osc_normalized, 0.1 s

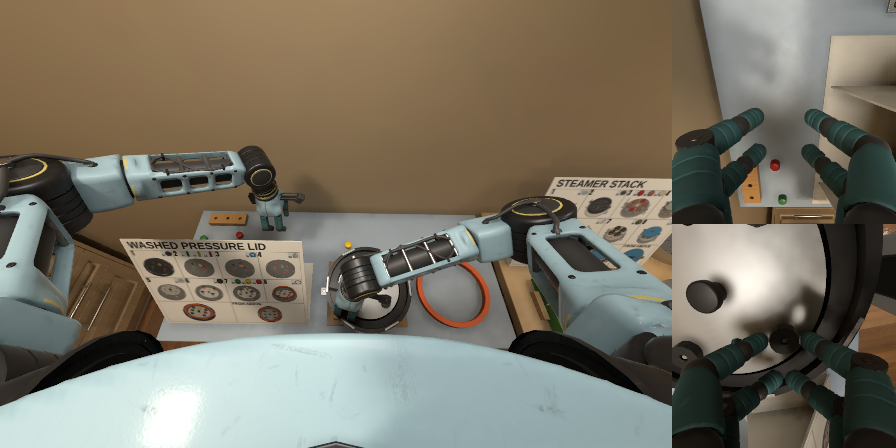R 244 -28 90, 2 8 -100, -98 22 0, 27, tips 19 -21 130, 19 22 131, -19 9 127, -19 -9 127. L 459 171 156, 0 0 -100, -100 3 0, 34, tips 18 25 131, 19 -25 131, -19 -25 131, -19 25 131. Base. Head 0 60. Camera 120 0 731, 49 0 -87, 0 -100 0

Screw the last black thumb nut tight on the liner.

[-0.022, -0.006, -0.002, 0.005, -0.002, 0.359, 0.48, 0.000, 0.000, 0.000, 0.000, 0.000, 0.000, 0.000, 0.028, 0.009, 0.000, -0.028, 0.009, 0.000, 0.000, 0.000, 0.000, 0.000, 0.000, 0.39, 0.000, 0.000, 0.000, 0.000, 0.000, 0.000, 0.000, 0.000, 0.000, 0.000, 0.000, 0.000, 0.000, 0.000, 0.000, 0.000, 0.000]
